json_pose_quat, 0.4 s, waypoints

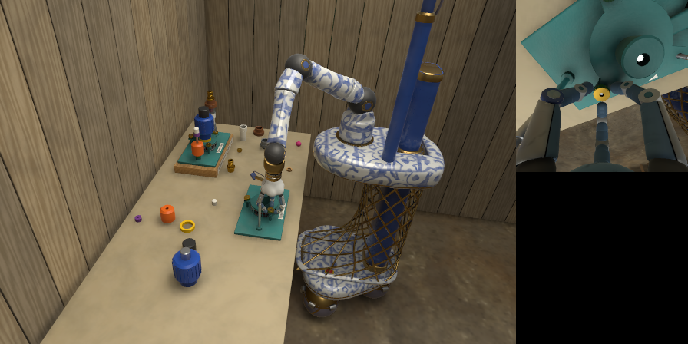R 374 355 75, 0 -1 -100, -85 -52 0, 31, tips 0 -24 147, 20 12 146, -20 12 146. Base. Camera 293 1491 1042, 10 -81 -57, -99 -14 3
{"arm": {"position": [0.374, 0.355, 0.075], "rotation": [0.002, 0.872, -0.490, 0.003], "gripper": 0.031, "thumb": [0.000, -0.024, 0.147], "index": [0.020, 0.012, 0.146], "middle": [-0.020, 0.012, 0.146]}, "base": [0.000, 0.000, 0.000]}

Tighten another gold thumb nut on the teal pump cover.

{"arm": {"rotation": [0.002, 0.871, -0.491, 0.002], "gripper": 0.008, "thumb": [0.000, -0.017, 0.146], "index": [0.015, 0.009, 0.146], "middle": [-0.016, 0.008, 0.146]}}
